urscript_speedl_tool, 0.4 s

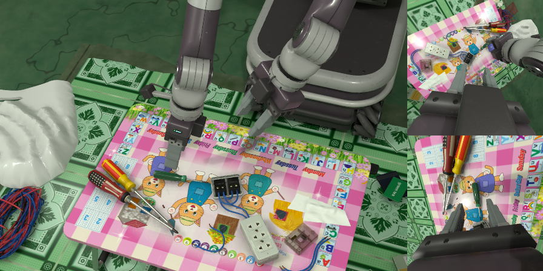R -134 1089 815, -25 95 -16, 22 21 95, 51. L 27 933 772, -50 86 -4, -46 -23 86, 40. Camera 1429, -5 78 62, 100 7 0

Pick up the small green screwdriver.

speedl(in_tool([-0.012, 0.003, 0.044, 0.02, 0.00, 0.00]), a=5) # right
rq_move(135) # right
speedl(in_tool([-0.001, 0.001, -0.001, 0.00, 0.00, 0.00]), a=5) # left
rq_move(146) # left
